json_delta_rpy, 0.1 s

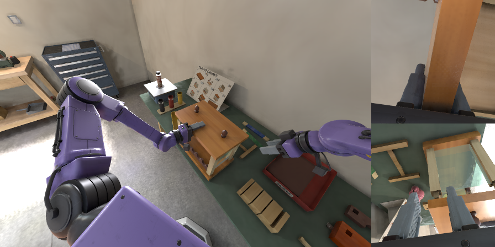R 523 -114 314, 21 45 -87, -90 43 0, 40. L 530 179 270, 84 -55 0, 0 0 -100, 27. Base. Camera 121 41 749, 59 34 -73, 50 -87 0

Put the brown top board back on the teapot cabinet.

{"left": {"position": {"x": -0.2, "y": -0.4, "z": -1.3}, "grip": 0.00}}
